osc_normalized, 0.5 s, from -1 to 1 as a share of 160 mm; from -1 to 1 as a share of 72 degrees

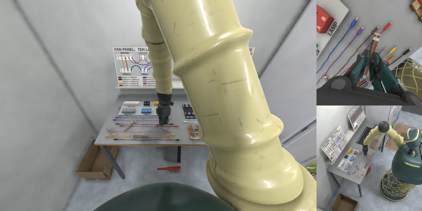R 587 -213 77, 0 1 -100, -99 -13 0, 13. Base. Head -18 40. Camera 131 -28 638, 73 -24 -64, -31 -95 0

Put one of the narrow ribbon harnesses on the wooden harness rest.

[-0.180, -0.238, -0.009, -0.001, 0.000, -0.461, 0.86, 0.000, 0.000, 0.000, 0.000, 0.000]
